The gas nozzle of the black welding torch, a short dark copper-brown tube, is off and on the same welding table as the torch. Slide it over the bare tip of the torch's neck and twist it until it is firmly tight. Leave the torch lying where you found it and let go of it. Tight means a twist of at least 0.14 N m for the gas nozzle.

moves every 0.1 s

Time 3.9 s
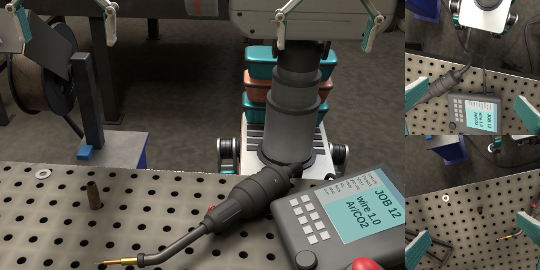C534 R438571433500600500599500489144e424513516 L554579441500600500599500490144e638525438

R500500500500500500497
R500502499500498500500 L499502499500501500500
R501505499500494500491 L498504499499502500496
R501510497500488500500 L497507497498503501500
R501515496500483500493 L495510496497505501492
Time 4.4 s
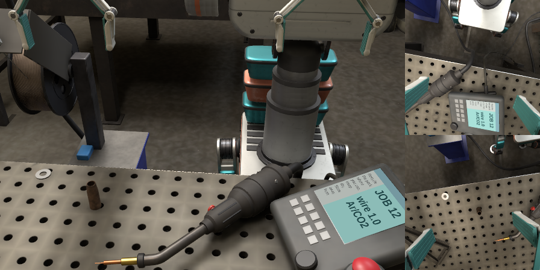C534 R438573432500600500600500497131e424514515 L554580440499600499599500487139e637525437

R502519495500479500500 L494513495497506502500
R502521494500477500493 L492516494496508502495
R502521494500476500500 L491518493495509503500
R502521494500476500493 L490520493495509503495
R502521495500476500500 L490521492494510503500
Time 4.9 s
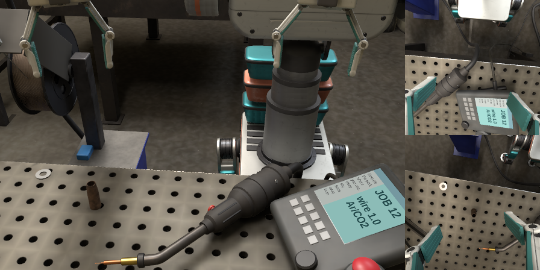C534 R439582430500600500595500530113e422516513 L550587437496600493597502476126e637529436

R502522494500475500493 L489521492494510503496
R501522494500475500500e494511494 L489522492494511503500
R501522494499475500493 L489522492495510503495
R502521494499476500500 L489522492495510503500
R502521494500476500494 L489522492494510504495
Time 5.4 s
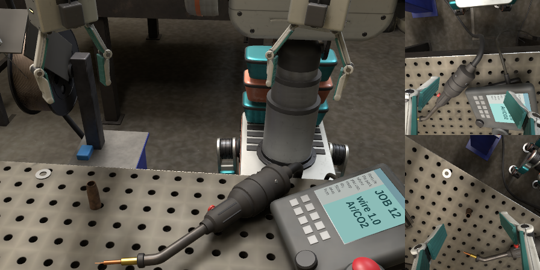C534 R440591428500600500579500562094e421520510 L546596434490599486592504461113e636534434

R502521494500475500500 L490521492494511504500
R502522494500475500494 L490522492494511504496
R502522494500475499500 L489521492494511503500
R502522494500476499493 L489521492494510503495
R502521494500476500500 L489522492494510503500
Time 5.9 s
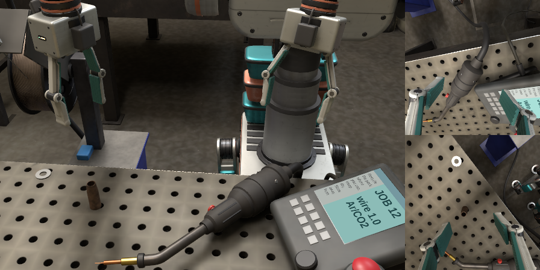C534 R441600425500600501552499585079e420523506 L541605430483597480585504447102e636539432

R502521494499476500494 L490522492495510503495e500520494
R502521494499475500500 L490523491495511503500e501521494
R502522494499475500494 L490524491494511503494
R502522494500475500500 L491525491494510503500
R502522494500475500493 L492526491494510504495
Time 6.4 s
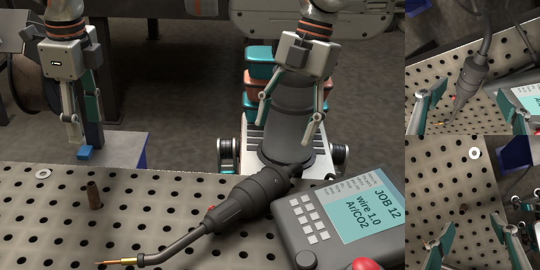C534 R442609423500600500518500598062e420526503 L537615427476594475576502435087e636547430

R502523493500476500500e499510490 L493527491495510503500
R501525491500476500494e499512488 L495528491495509503497
R500529488500476500500 L496526492496508503500
R499534484499476500497 L498523493496506502500
R499533484499480500500 L499518494497505502500
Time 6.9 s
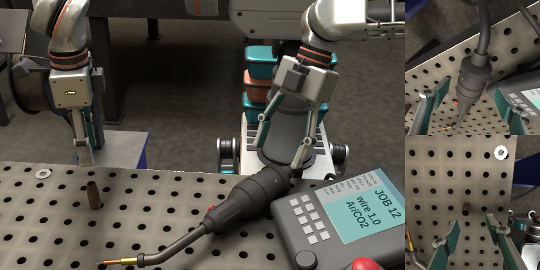C534 R442621418500600501484499599050e420530496 L535626423470591473568501426083e637554428

R499529485499484500500 L500513496
R499520490500490500500 L500509498499502501500
L500505499499501500503
R500504497499498500500 L500502500500501500503
R500501499 L500500500500500500497
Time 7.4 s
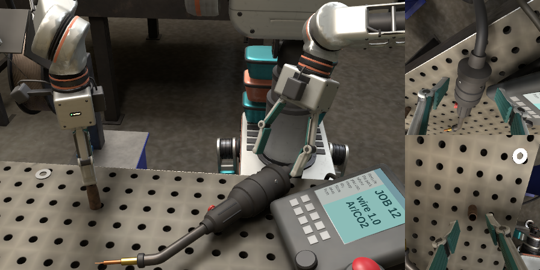C534 R442627415500600500472500596050e422533491 L535629423468591472566500425086e638557428

hold
hold
hold
hold
R500507500500500500503 L497507498
R500515500500500500495 L495515496
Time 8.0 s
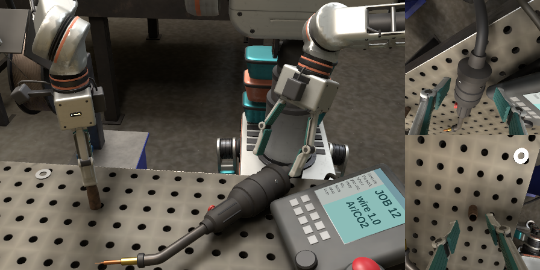C534 R442628415500600500472500596053e421534492 L535630422468591472566500425081e638557428

R500524500 L493523494
R500528500500500500491 L492527492
R500530501 L491529492
R500530500e498515493 L491529492
R500528500e498516493 L492527493
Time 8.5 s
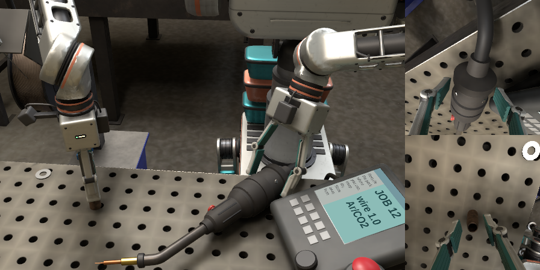C534 R442640415500600500472500596043e421538489 L531641419468591472566500425081e634563427

R500523500 L493522494
R501514500 L496515496
R501507500500500500503
R500502500500500500503
R500501500500500500476 L500501500500501500460
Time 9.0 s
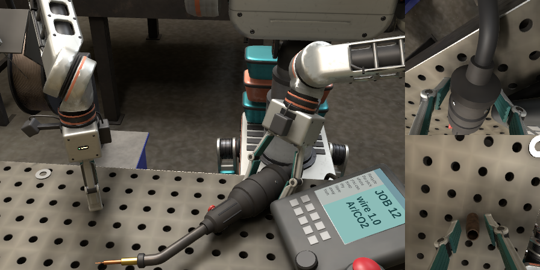C534 R442644415500600500472500596046e421541487 L530646418468591472566500425081e632567427

L500501500500501500460
L500501500500501500460
L500501500500500500490
L500501500500500500490
L500501500500500500490
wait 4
R501494500500497498500 L500496500
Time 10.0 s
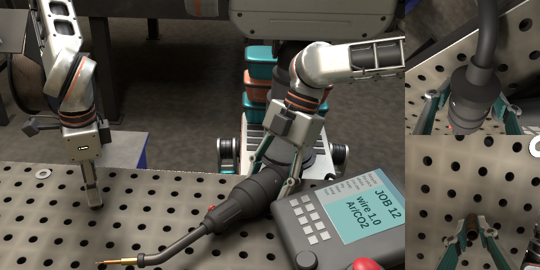C534 R442644415500600500472500596020e421542487 L530646418468591472566500425071e633567427

R502487499499494496500 L500492500
R503476499498489493500 L500485500
R504469499497486491500 L500477500
R506466500496483489500 L499469499
R508467499495481489500 L499464499e506483501
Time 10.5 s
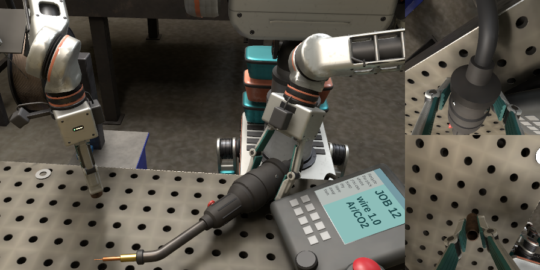C534 R443634414511599497456507589020e418540492 L530641418469591473566500425071e632564427

R511473498493480489500 L502459500
R513479497491480489500 L504457500
R514485498490481489500 L507459503500501501500
R514488498489481489500 L511463505
R515490497489481489500 L518468507500502500500
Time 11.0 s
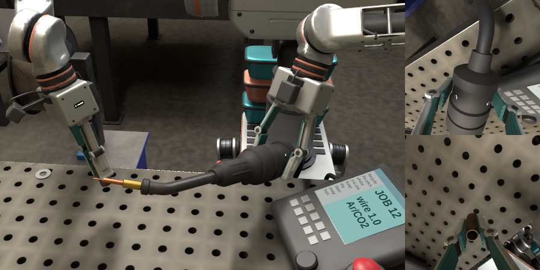C534 R448626413528595490435527572020e414542499 L532627419468591473565500424071e636557428

R515491497489481489500 L524474509501502501500
R515491497489481489500 L529478510502503500500
R515490497489482489500e493516507 L533480511502504500500
R515489497489482489500e495513505 L534483512
R515490498489482489500e497509502 L535485513501503500500
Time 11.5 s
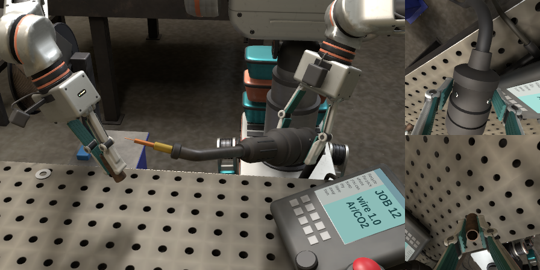C534 R455622411546588486425547547020e412548502 L544621423466591475563502422071e648553429

R515489497488481489500e499504501 L536485513501503499500
R515490498488481489500e501501497 L536485513502504499500
R515490498488481489500e502501494 L536485513502504499500
R515490498488481489500e503501492 L536485513502504499500
R515491497488482489500e504500491 L536486513502503499500
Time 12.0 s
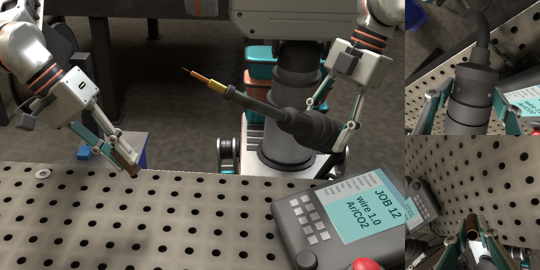C534 R461618410563577487425564517020e412548501 L559618428465591478559503419071e663551432

R515491497487483489500e504500492 L536486513502503499500
R514492497484485490500e502501496 L536485513502503499500
R513493498482486490500e501501498 L536485513502504499500
R512495498481488490500e499504501 L535485513
R512496497480489490500e497505501 L533486512502503499500
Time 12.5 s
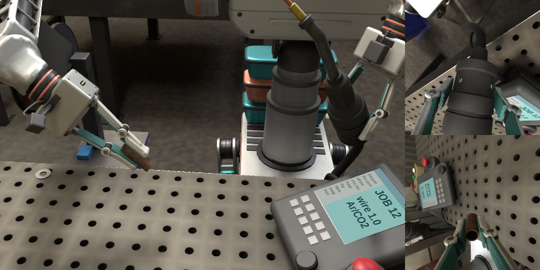C534 R466616409575565486433574488020e413549499 L572614432465592481556505417072e679550438

R512497497480490490500e498505500 L529488510
R512497497480491490500e499503498 L524490509501502499500
R512497497480491491500e501502496 L519491507501502500500
R511497497480491491500e502502494 L515491505
R511497497479490491500e503504491
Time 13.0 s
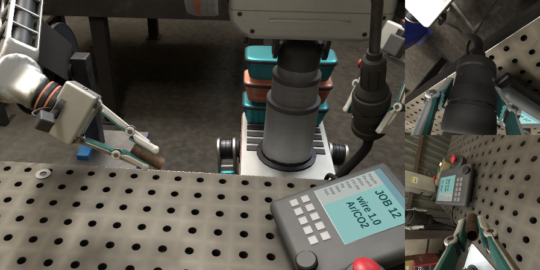C534 R471615407585550481447574459020e413550498 L581612435464592484554506416072e689550444

R511497498479490490500e504506488
R511497498479490490500e505507486 L502493501
R511496498480491490500e507504484
R512496498480491490500e509504481 L502493501
R512497498480491490500e510506480
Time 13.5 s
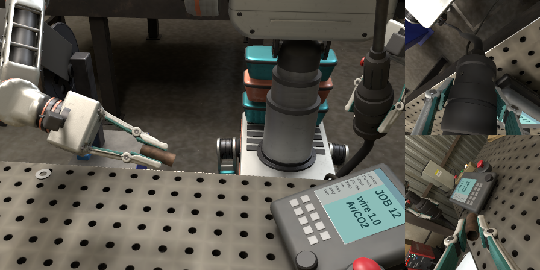C534 R476613406594530482467563430020e415552492 L582612436464592484554507416071e690551445

R513497498479491490500e511507478
R512498498478492490490e511509479
R513498498478494490490e511509480
R514499498478496490490e510510482
R514500499479497491500e512506481
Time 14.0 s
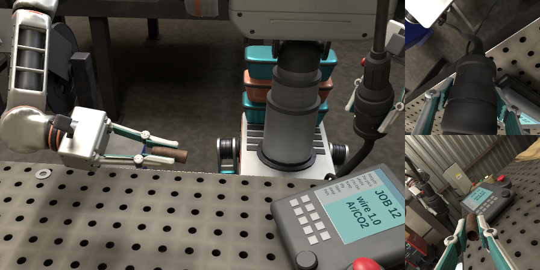C534 R482613405598511485482542411020e420555483 L582612436464592484554507416071e690551445

R513501499480498491500e516503478
R510500499484499493500e518498477
R508500500488499495500e516498480
R504500500493500497500e511497487
hold
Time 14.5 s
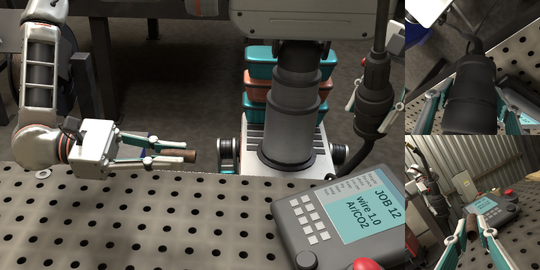C534 R485613404599500486486525404020e426555475 L582612436464592484554507416071e690551445

hold
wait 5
R501499502
hold
hold
R500499501
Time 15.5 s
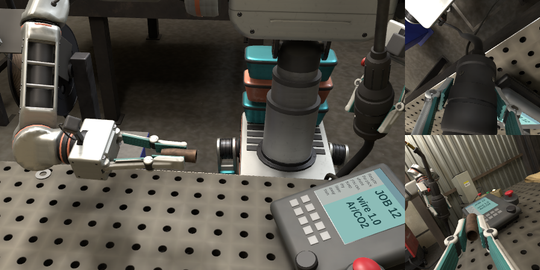C534 R485613405599500486486525404020e426555475 L582612436464592484554507416071e690551445

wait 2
R500496501498499501500 L499495501501499496500
R500492501497499502500 L497497502502498493500
R499486501494498503500 L494500503503497490500
R499482502493497504500 L492502504504496488500
R499476502491496505500 L492504505505495486500
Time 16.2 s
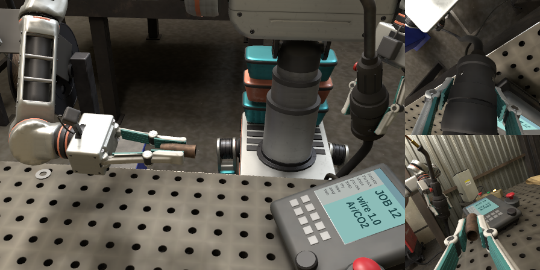C534 R485610405599502487487519403020e426552476 L580614436473595487557505418071e682547441

R499472502489495507500 L491504505505494485500
R499468502487495508500 L490504506505494485500
R499466502486494508500e495482514 L490505506505494485500
R499465503485494508500 L490505506505495485500
R498464502485494508500 L490505506505495485500
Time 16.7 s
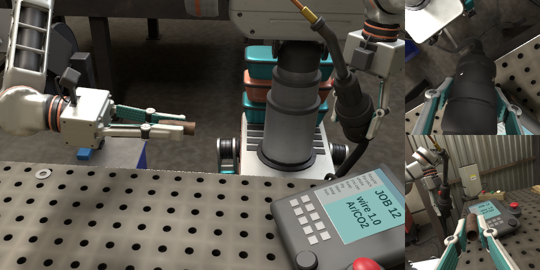C534 R485597405599511493493501400020e424544481 L576618438495600493564498423071e663542434

R498464502485494508500 L489504505505495485500
R499464502485494509500 L489505506505494485500
R501467502486494508500e499484512 L489505506506494485500
R503471502487495507500e498488510 L489505505506494485500
R505477502489496506500e498490510 L490505505505495485500
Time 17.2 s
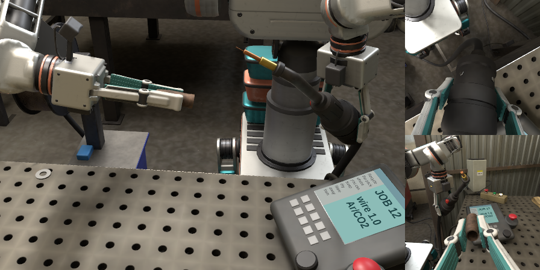C534 R484583406598522498503480402020e424537485 L571623440516599502569490428071e643540431

R508482501491497505500e500491506 L490504505505495486500
R508486501493497504500 L492502505504496488500
R507490500495498503500 L494500503503497491500
R504494501 L496498502502499494500
hold
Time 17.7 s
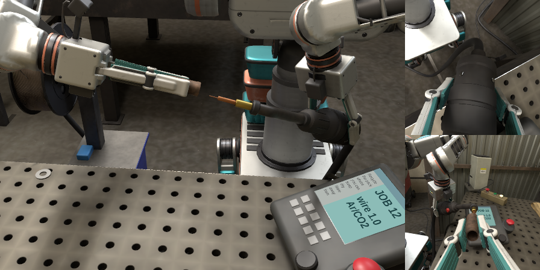C534 R487578406596528499507471405020e424534487 L568626441531595509571483432071e629541432

hold
L500494501
hold
hold
R502503499497499500500
R504506497494498500500
